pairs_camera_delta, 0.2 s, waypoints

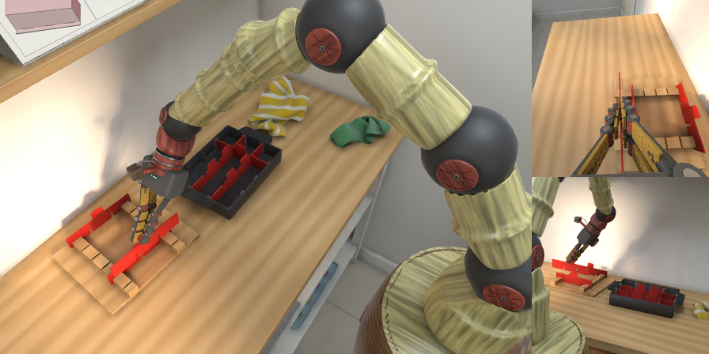R -270 128 933, -37 87 32, -78 -47 40, 2. Camera 927, 1 -67 -74

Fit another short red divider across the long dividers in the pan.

position x=+5 y=-10 z=+5 rotation rx=+0.2 ry=+0.2 rz=-0.1 grip=-2
